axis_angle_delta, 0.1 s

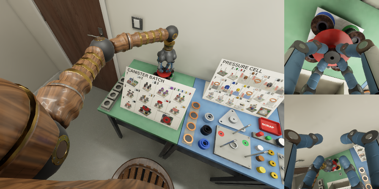R 744 -254 1682, 77 0 -64, -63 -19 -75, 60, tips 0 -40 179, 39 0 178, 0 40 179, -39 0 179. L 832 78 968, 0 0 -100, 87 -50 0, 32, tips 0 26 178, 25 1 178, -1 -25 178, -26 3 178. Base. Camera 108 21 1640, 54 18 -82, 31 -95 0

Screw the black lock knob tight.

right position: 0.0 0.0 0.0; rotation: -0.79 -0.61 -0.01 0.1; index: 0.0 0.0 0.0; middle: 0.0 0.0 0.0; ring: 0.0 0.0 0.0
left position: 0.0 0.0 0.0; rotation: -0.02 0.02 -1.00 0.6; gripper: 1.7; thumb: 0.0 -1.0 -0.5; index: -1.4 0.4 -0.7; middle: 0.4 1.2 -0.6; ring: 1.4 -0.8 -0.7
base: 0.0 0.0 0.0
